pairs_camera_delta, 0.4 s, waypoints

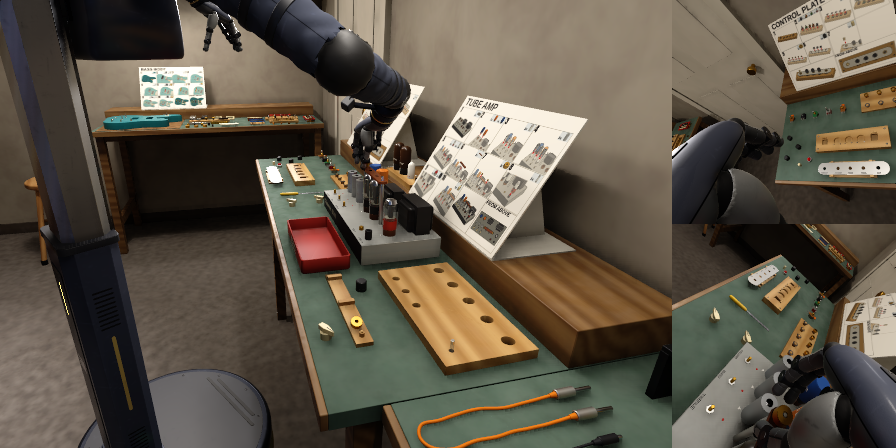R 72 -163 1102, -3 89 46, -34 -45 83, 29, tips 25 26 124, 23 70 126, 7 70 125, -10 40 66, -22 39 60. L -356 -557 1333, 0 92 38, -72 27 -64, 96, tips 15 12 123, 21 -106 124, 4 -106 125, -13 -107 122, -28 -104 102. Base. Camera 450, 0 -92 -38

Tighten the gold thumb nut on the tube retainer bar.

R: position x=+6 y=-1 z=+2 rotation rx=+0.8 ry=-39.3 rz=-16.3 grip=-5 thumb thumb_x=-12 thumb_y=+6 thumb_z=+1 index index_x=+0 index_y=-6 index_z=+0 middle middle_x=+0 middle_y=-5 middle_z=+0 little little_x=+0 little_y=-1 little_z=-1 | L: position x=+2 y=+0 z=+1 rotation rx=-0.1 ry=+0.0 rz=+0.1 | base forward=+0 left=+0 turn_left=+0.0
